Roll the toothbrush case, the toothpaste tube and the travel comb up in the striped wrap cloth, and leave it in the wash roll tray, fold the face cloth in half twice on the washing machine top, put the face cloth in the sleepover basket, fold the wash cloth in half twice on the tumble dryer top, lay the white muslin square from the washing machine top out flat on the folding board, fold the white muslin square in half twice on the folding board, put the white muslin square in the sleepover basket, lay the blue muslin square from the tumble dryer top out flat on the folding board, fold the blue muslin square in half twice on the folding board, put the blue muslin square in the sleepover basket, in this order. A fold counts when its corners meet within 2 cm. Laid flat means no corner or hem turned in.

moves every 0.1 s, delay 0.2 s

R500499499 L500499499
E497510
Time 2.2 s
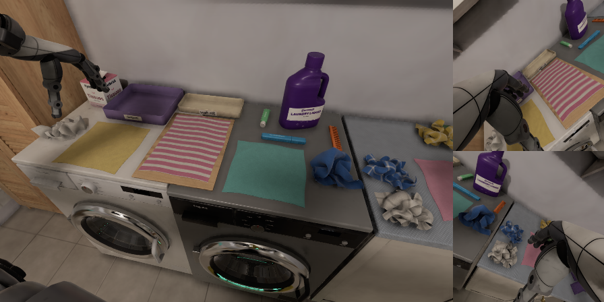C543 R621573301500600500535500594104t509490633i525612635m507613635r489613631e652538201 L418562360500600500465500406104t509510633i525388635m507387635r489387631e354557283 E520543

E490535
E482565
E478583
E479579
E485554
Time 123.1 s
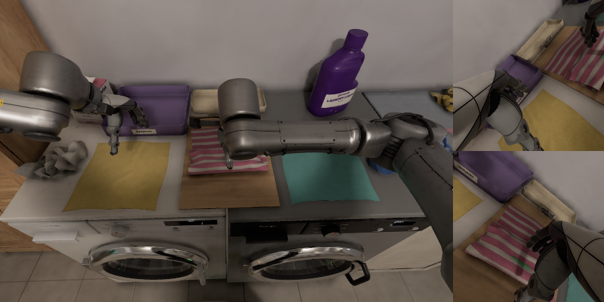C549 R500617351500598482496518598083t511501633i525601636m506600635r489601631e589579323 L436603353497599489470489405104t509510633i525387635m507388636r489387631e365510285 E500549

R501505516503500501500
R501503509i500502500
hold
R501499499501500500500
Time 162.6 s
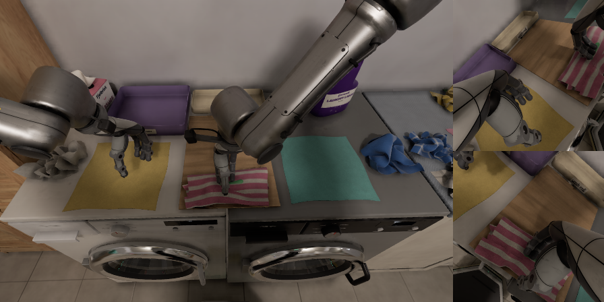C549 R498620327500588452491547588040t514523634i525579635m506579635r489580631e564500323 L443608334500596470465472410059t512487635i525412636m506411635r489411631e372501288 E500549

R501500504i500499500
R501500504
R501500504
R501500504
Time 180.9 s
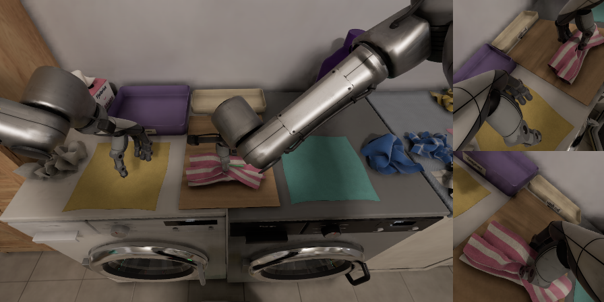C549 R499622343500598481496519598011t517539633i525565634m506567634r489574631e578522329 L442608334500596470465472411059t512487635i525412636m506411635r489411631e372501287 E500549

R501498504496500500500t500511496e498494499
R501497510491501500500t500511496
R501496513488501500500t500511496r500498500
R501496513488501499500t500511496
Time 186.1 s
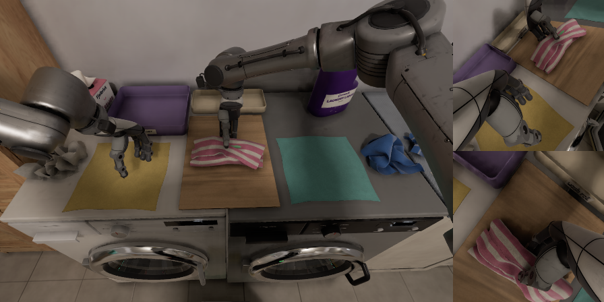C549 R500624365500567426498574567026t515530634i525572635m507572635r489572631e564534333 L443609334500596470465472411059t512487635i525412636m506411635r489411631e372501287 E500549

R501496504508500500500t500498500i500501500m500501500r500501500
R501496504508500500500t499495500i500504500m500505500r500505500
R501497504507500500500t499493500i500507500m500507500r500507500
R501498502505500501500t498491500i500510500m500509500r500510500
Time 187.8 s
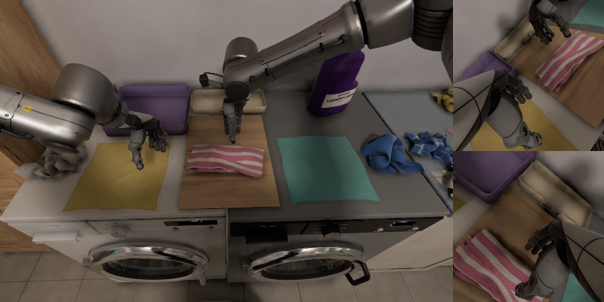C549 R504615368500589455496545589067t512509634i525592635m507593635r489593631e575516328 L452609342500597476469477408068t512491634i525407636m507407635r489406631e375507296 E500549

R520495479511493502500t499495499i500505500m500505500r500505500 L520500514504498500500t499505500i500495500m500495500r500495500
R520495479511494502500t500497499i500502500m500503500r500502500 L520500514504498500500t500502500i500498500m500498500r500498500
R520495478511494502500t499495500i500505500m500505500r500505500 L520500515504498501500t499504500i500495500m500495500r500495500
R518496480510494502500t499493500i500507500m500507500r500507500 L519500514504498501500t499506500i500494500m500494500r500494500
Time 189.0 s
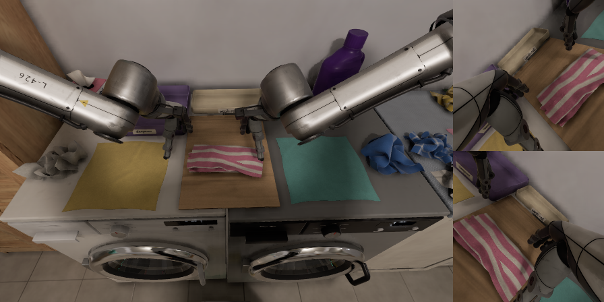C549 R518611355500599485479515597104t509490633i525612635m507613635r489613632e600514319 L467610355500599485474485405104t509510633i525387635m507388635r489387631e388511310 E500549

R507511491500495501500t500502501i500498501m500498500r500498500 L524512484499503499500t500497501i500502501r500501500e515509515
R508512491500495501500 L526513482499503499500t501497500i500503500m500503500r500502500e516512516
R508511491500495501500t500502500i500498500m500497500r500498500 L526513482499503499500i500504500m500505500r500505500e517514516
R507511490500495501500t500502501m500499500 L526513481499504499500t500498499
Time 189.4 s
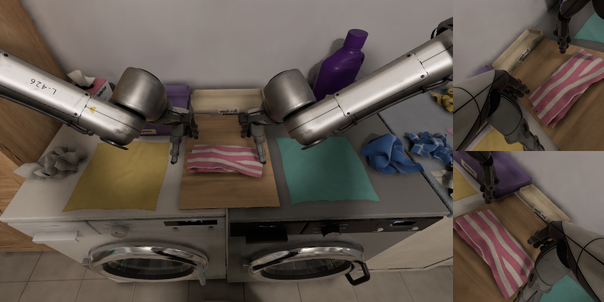C549 R519614353500599485475515596104t509491633i525611635m507612635r489612632e602516318 L472613351500599484472485405099t509506634i525391636m507389635r489390631e391513314 E500549

R505508492500496501500t500508502i499495501m500497500 L520509485t500497500i500503500m500505500r500505500
R503504495t500502500i499500500m499500500 L510504492t501496500i500503500m500505500r500504500
Rt500499500i500501500 Lt500498500i500499500m499500500
Lt500492501i500503500m500501500
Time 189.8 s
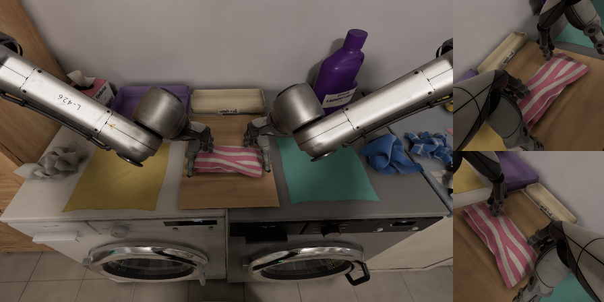C549 R522619349500599485468514594098t509495634i525608636m507609635r489610632e606521317 L482618344500599483467484407091t510503634i525396636m507395635r489395631e397519319 E500549

Rt500498499 Lt500499500i500502500m500502500
Rm501500500 Lt500495500
Lt500503499i500499500m500501500
R499499499 Lt500498500i500501500m500501500
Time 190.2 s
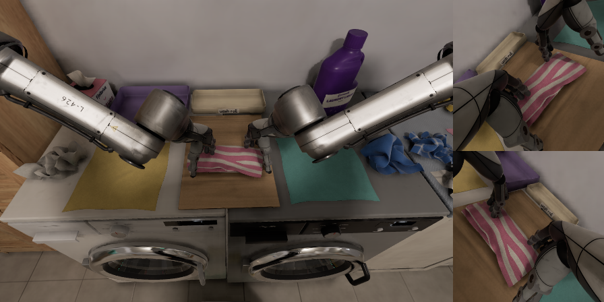C549 R522619349500599485468514594099t509494634i525609636m506609635r489610632e607521317 L483619344501599483467484407082t511497635i525399636m506397635r489398631e398519320 E500549

Lt500503500i500500499
hold
Li500499500
hold
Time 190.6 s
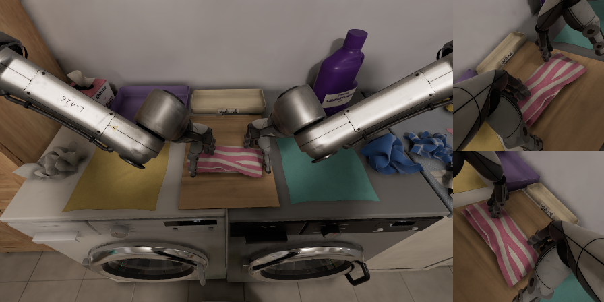C549 R522619349500599485468514594099t509494633i525609636m507609635r489610632e606521317 L483619344500598483467484407081t511497634i525400636m506399635r489398631e398519320 E500549

Lm500499500
R500501499
R500502499
R500502499
R500502499e496500502
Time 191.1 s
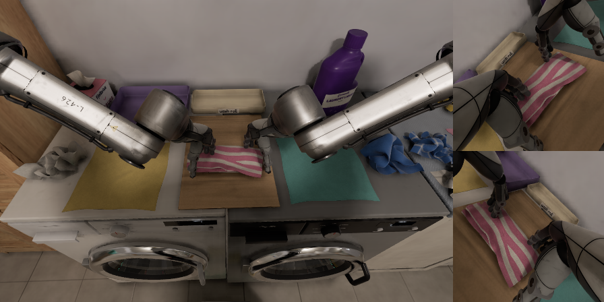C549 R522619349500599485468514594099t509494633i525609636m507609635r489610632e606521317 L483619344501599483467484407084t510499634i525399636m506399635r489398631e398519320 E500549

R500503499
R500503498
R500503498
R500503498
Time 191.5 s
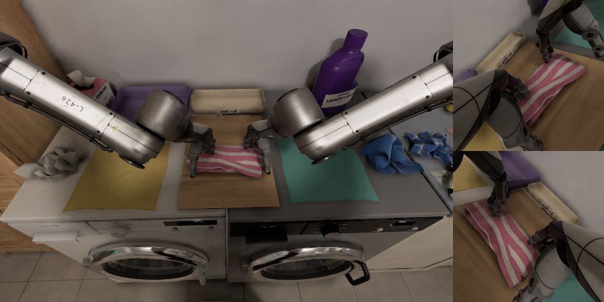C549 R522621349500599485468514594099t509494633i525609636m507609635r489610632e606522318 L483619344501599483468484407084t510499634i525399636m506398635r489398631e398519320 E500549

R500503499
R500502499
R500502499501500499500
R500502499
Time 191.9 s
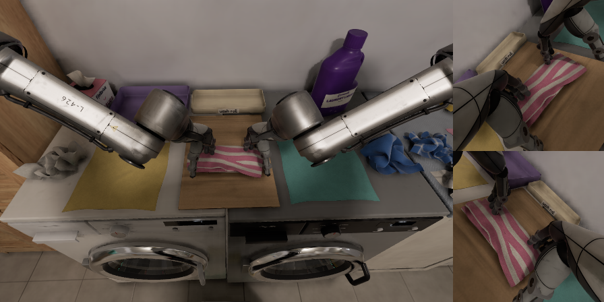C549 R522622349500599485468514594099t509494633i525609636m507609635r489610632e606523318 L483619344501598483467484407084t510499634i525399636m506398635r489398631e398519320 E500549

R500503499
R500503499
R500503498
R500503498
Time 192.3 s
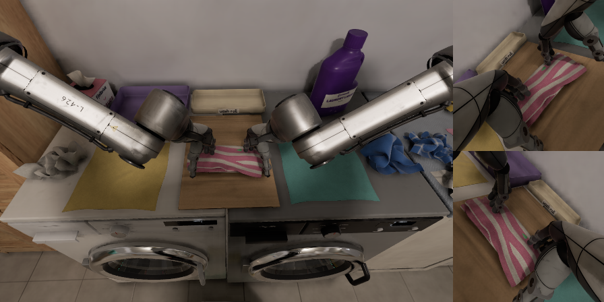C549 R522624349501599486468514594099t509494633i525609636m507609635r489610632e606524319 L483619344501598483467484407084t510499634i525399636m506398635r489398631e398519320 E500549

R500499499
Ri500500499m499499500
hold
hold
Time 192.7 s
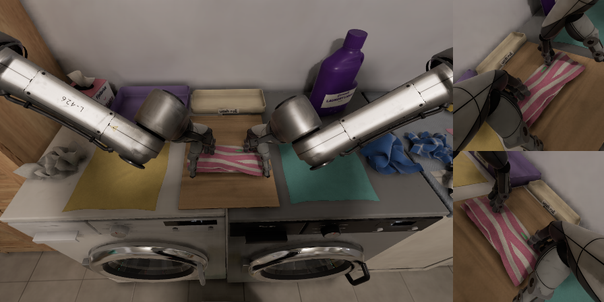C549 R522624349501599486468513594099t509494633i525609636m507609635r489610632e606525319 L483619344501599483467484407084t510499634i525399636m506398635r489398631e398519320 E500549

hold
hold
Ri500500501m501500500
L500501499
L500502498
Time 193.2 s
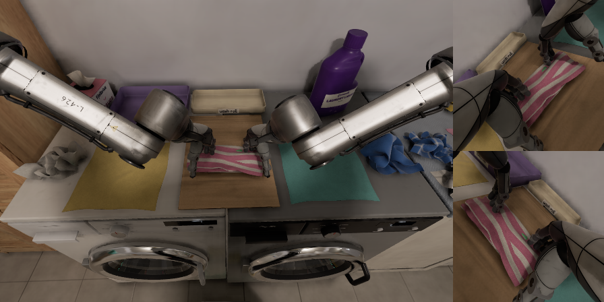C549 R522624349501599486468514594099t509494633i525609635m506609635r489610632e606525319 L483619344501599483467484407084t510499634i525399636m506398635r489398631e398519320 E500549

L500503498
L500504498
L499504498
Ri500500499 L499503498
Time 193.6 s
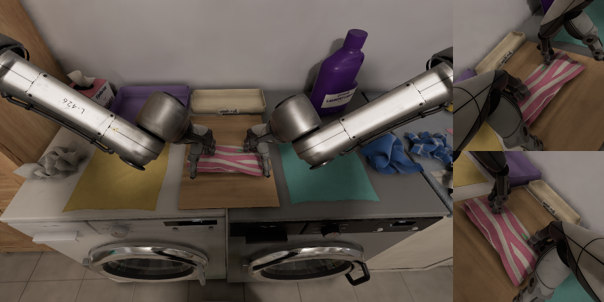C549 R522624349501599486468514594099t509494633i525609636m507609635r489610632e606525319 L483620344501599483467484407084t510499634i525399636m506398635r489398631e398520320 E500549

L500503498
L500503498
L500503498500501500500
L500502498
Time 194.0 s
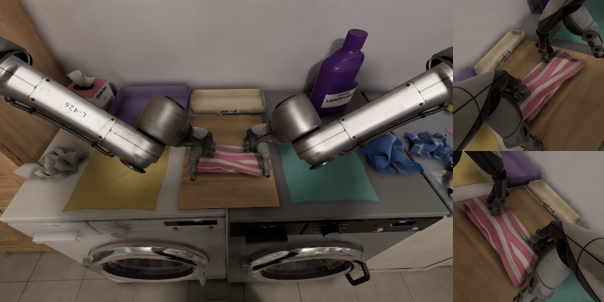C549 R522624349501599486468514594098t509494633i525608635m507609635r489610632e606525319 L483622343500598483468484407084t510499634i525399636m506398635r489398631e398522321 E500549

L500503498
L500503498
hold
hold
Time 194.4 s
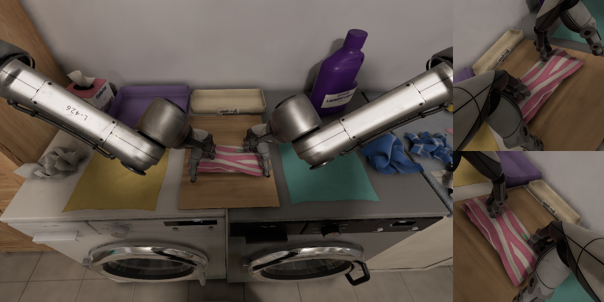C549 R522624349501599486468514594099t509494633i525609635m507609635r489610632e606525319 L483623343500598483467484407084t510499634i525399636m506398635r489398631e397523321 E500549

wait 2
L500499497
L500500494
L500500492
L500500491
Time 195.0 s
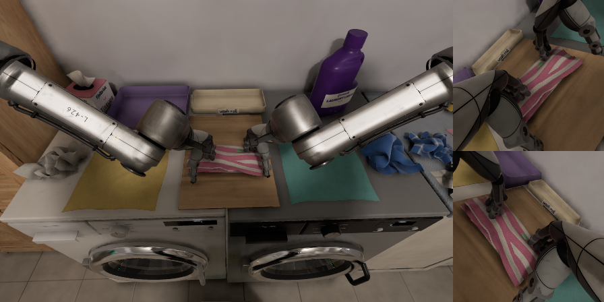C549 R522624349501599486468514594099t509494633i525609635m507609635r489610632e606525319 L483623342500598483467484407084t510499634i525399636m506398635r489398631e397524321 E500549

L500500490
L500500490
L500500490
L500500491
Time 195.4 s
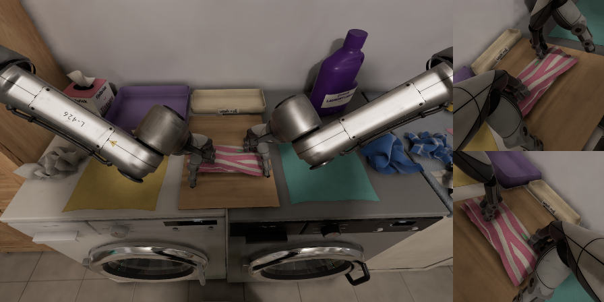C549 R522624349501599486468514594099t509494633i525609635m507609635r489610632e606525319 L483624339500599483467484407084t510499634i525399636m506398635r489398631e397525321 E500549

L499500493
L499499496
L500499498
hold
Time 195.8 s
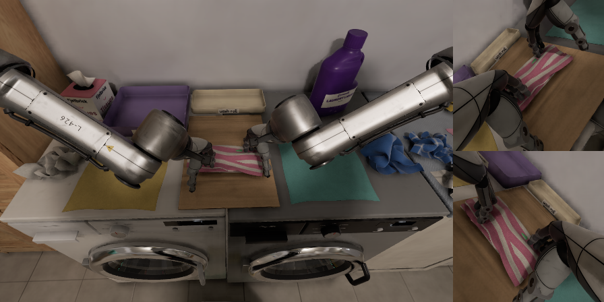C549 R522624349501599486468514594099t509494633i525609635m507609635r489610632e606525319 L483624336500599483467484407084t510499634i525399636m506398635r489398631e396526321 E500549

hold
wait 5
L500493506
L499488514501500501500
L499495517
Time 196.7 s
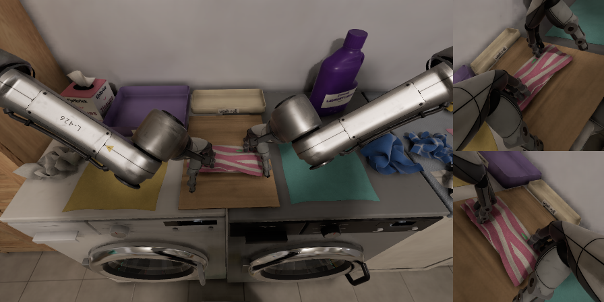C549 R522624349501599486468514594099t509494633i525609635m507609635r489610632e606525319 L483624336500598483467484407084t510499634i525399636m506398635r489398631e396526321 E500549

L500505515
L500507509
L500502503
R500499498i500500501
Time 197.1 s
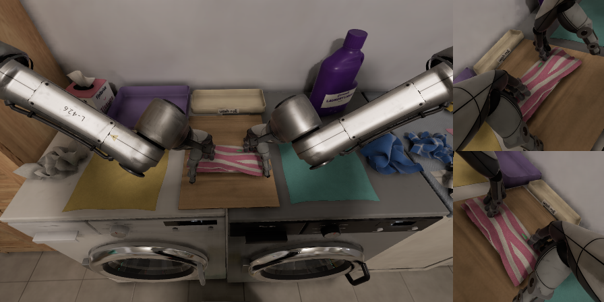C549 R522624349501599486468514594099t509494633i525609635m507609635r489610632e606525319 L483622342499599483467484407084t510499634i525399636m506398635r489398631e397524321 E500549

hold
hold
hold
hold
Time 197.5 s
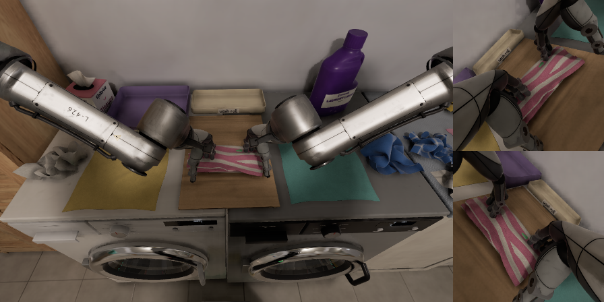C549 R522624349501599486468514594099t509494633i525609636m507609635r489610632e606525319 L483623343499599483467484407084t510499634i525399636m506398635r489398631e397525321 E500549

L500500499
L500501499
Ri500500499 L500502499
L500503499
L500503499
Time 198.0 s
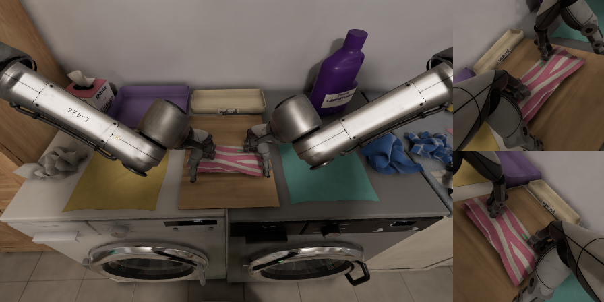C549 R522624349501599486468514594099t509494633i525609636m507609635r489610632e606525319 L483623343499599483467484407084t510499634i525399636m506398635r489398631e397525321 E500549

L500499499
hold
hold
hold
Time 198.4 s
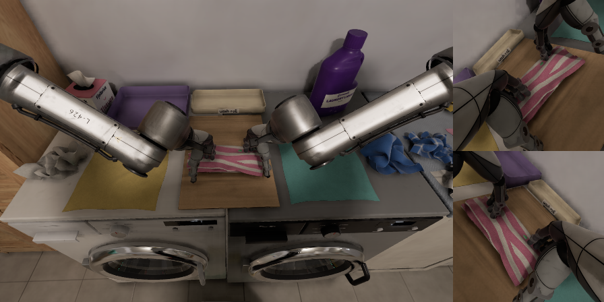C549 R522624349501599486468514594099t509494633i525609635m507609635r489610632e606525319 L483624343500599484467485407084t510499634i525399636m506399635r489398631e397526321 E500549

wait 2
R500499499
L500500497
L500500495
L500500494
L500500494
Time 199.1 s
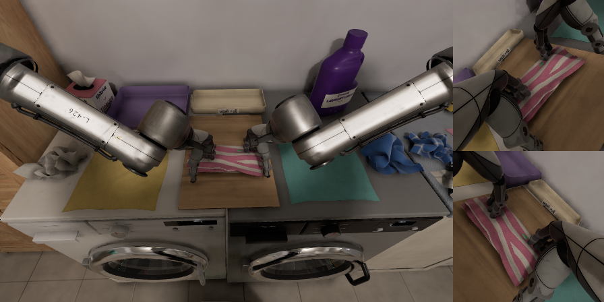C549 R522624349501599486468514594099t509494633i525609635m507609635r489610632e606525319 L483624343500599484467484407084t510499634i525399636m506399635r489398631e397525321 E500549

L500500494
L500501494
L500502494
L500502494
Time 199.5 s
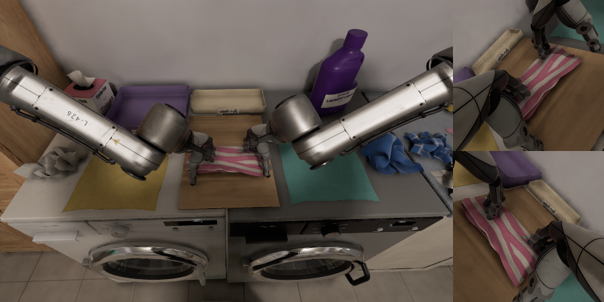C549 R522624349501599486468514594099t509494633i525609635m507609635r489610632e606525319 L483624341500599484467484407084t510499634i525399636m506398635r489398631e397526321 E500549

L500502494
L500502494
L500502494
L500502494
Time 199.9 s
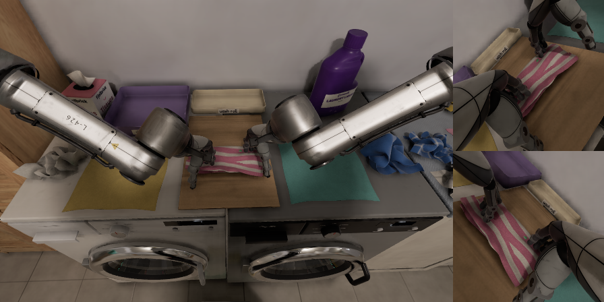C549 R522624349501599486468514594099t509494633i525609635m507609635r489610632e606525319 L483625339499599483467484407084t510499634i525399636m506398635r489398631e397528321 E500549

L500503494
L500502495
L500501497
Lm500501500
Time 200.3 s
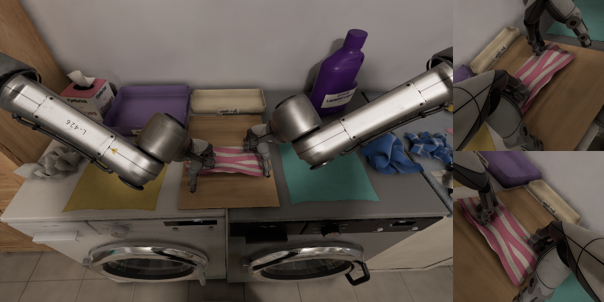C549 R522624349501599486468514594099t509494633i525609635m507609635r489610632e606525319 L483626337500599483467484407084t510499634i525399636m506398635r489398631e396529322 E500549

hold
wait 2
L499499498
L499500496
L500500495
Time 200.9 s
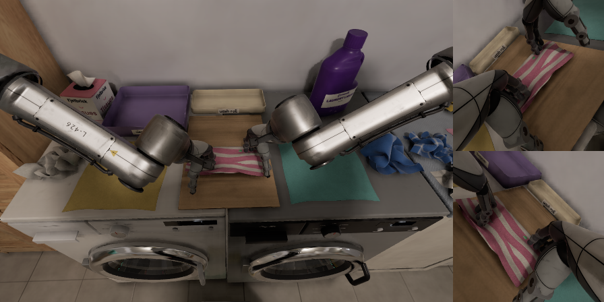C549 R522624349501599486468514594099t509494633i525609635m507609635r489610632e606525319 L483627336500599483467484407084t510499634i525399636m506399635r489398631e396530322 E500549

L500500494
L500500494
L500500494
L500500494
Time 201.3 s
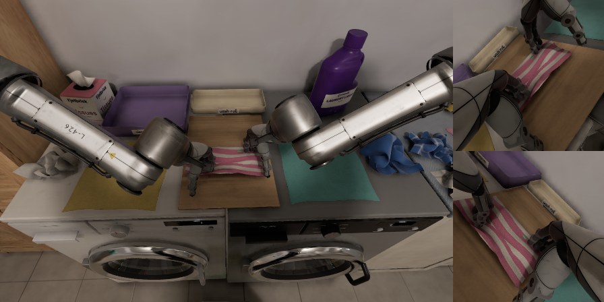C549 R522624349501599486468514594099t509494633i525609635m507609635r489610632e606525319 L483627334500599483467484407084t510499634i525399636m506399635r489398631e396530322 E500549

L500501494
L500501494
L500501494
L500501494
